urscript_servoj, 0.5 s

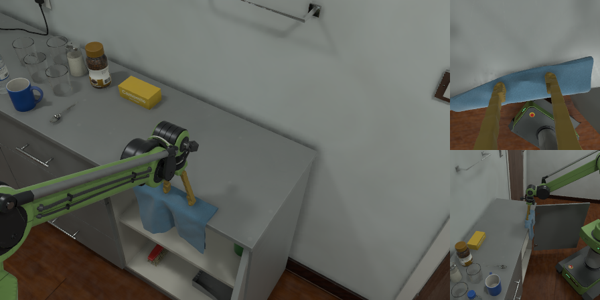R joints 42 20 122 0 85 2, 559 -455 816, 6 -6 -100, -69 -73 0, 74. Torso joints 25. Camera -288 -367 1893, 67 -18 -72, -22 -97 3
servoj([0.7253, 0.3539, 2.1258, 0.0062, 1.4769, 0.0295])
rq_move(58)
set_torso([0.025])

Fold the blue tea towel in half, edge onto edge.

servoj([0.7292, 0.4714, 2.0735, 0.0039, 1.4512, 0.0308])
rq_move(59)
